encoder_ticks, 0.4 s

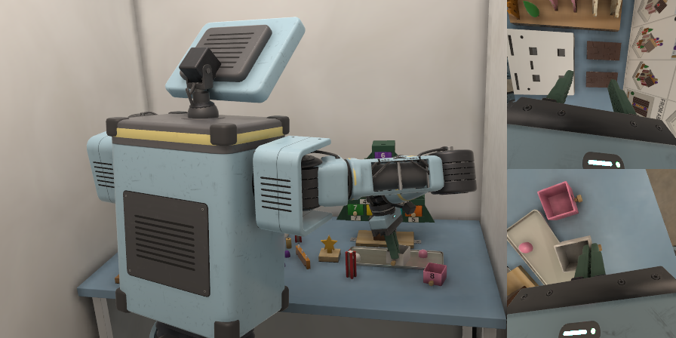R joints 94 51 -108 111 -106 84 -27, 400 -304 83, 0 -24 -97, -100 0 0, 2. L joints 101 44 -98 123 -91 102 -4, 346 234 192, -5 31 -95, 99 14 -1, 62. Torso joints 516. Base. Camera -931 -794 765, 78 55 -28, 56 -83 -8
3122,2632,821,3308,838,3004,1740,2,3202,2552,936,3443,1009,3213,2001,62,516,0,0,2048

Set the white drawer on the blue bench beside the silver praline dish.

3079,2617,808,3291,800,2972,1764,3,3202,2552,936,3443,1009,3213,2001,62,516,0,0,2048
